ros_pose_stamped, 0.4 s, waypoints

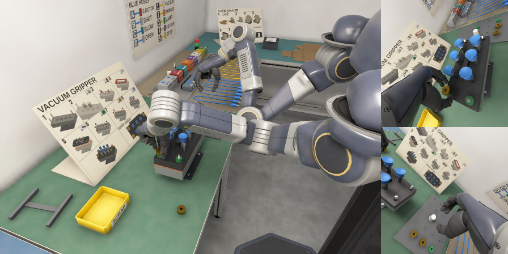R 490 -248 994, 1 0 -100, 98 21 1, 32, tips 15 23 124, 24 70 125, 7 70 126, -10 40 66, -21 39 60. L 514 95 936, 0 0 -100, -76 65 0, 36, tips 15 -21 124, 24 -72 126, 7 -72 126, -10 -40 66, -22 -39 59. Base. Camera 210 572 1411, 32 -75 -57, -92 -40 0
right_pose: {position: {x: 0.4896, y: -0.2483, z: 0.9935}, orientation: {x: 0.630, y: 0.776, z: 0.002, w: 0.002}}
right_gripper: {position: 0.0324}
right_thumb: {thumb_x: 0.0153, thumb_y: 0.0229, thumb_z: 0.1243}
right_index: {index_x: 0.0237, index_y: 0.0703, index_z: 0.1250}
right_middle: {middle_x: 0.0068, middle_y: 0.0704, middle_z: 0.1256}
right_ring: {ring_x: -0.0100, ring_y: 0.0401, ring_z: 0.0658}
right_little: {little_x: -0.0212, little_y: 0.0388, little_z: 0.0598}
left_pose: {position: {x: 0.5142, y: 0.0951, z: 0.9356}, orientation: {x: -0.420, y: 0.908, z: -0.002, w: 0.000}}
left_gripper: {position: 0.0358}
left_thumb: {thumb_x: 0.0147, thumb_y: -0.0215, thumb_z: 0.1243}
left_index: {index_x: 0.0239, index_y: -0.0721, index_z: 0.1257}
left_middle: {middle_x: 0.0067, middle_y: -0.0724, middle_z: 0.1258}
left_ring: {ring_x: -0.0095, ring_y: -0.0400, ring_z: 0.0658}
left_little: {little_x: -0.0216, little_y: -0.0393, little_z: 0.0594}
base: {forward: 0.0000, left: 0.0000, turn_left: 0.000}

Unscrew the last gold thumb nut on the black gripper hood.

right_pose: {position: {x: 0.4899, y: -0.2481, z: 0.9933}, orientation: {x: 0.630, y: 0.776, z: 0.002, w: 0.002}}
right_gripper: {position: 0.0323}
right_thumb: {thumb_x: 0.0146, thumb_y: 0.0237, thumb_z: 0.1243}
right_middle: {middle_x: 0.0068, middle_y: 0.0705, middle_z: 0.1256}
right_ring: {ring_x: -0.0100, ring_y: 0.0401, ring_z: 0.0655}
right_little: {little_x: -0.0211, little_y: 0.0388, little_z: 0.0599}
left_pose: {position: {x: 0.5143, y: 0.0947, z: 0.9356}, orientation: {x: -0.421, y: 0.907, z: -0.002, w: -0.001}}
left_gripper: {position: 0.0234}
left_thumb: {thumb_x: 0.0148, thumb_y: -0.0265, thumb_z: 0.1243}
left_index: {index_x: 0.0239, index_y: -0.0650, index_z: 0.1257}
left_middle: {middle_x: 0.0066, middle_y: -0.0652, middle_z: 0.1258}
left_ring: {ring_x: -0.0095, ring_y: -0.0400, ring_z: 0.0654}
left_little: {little_x: -0.0215, little_y: -0.0393, little_z: 0.0595}
base: {forward: -0.0001, left: -0.0001, turn_left: 0.000}
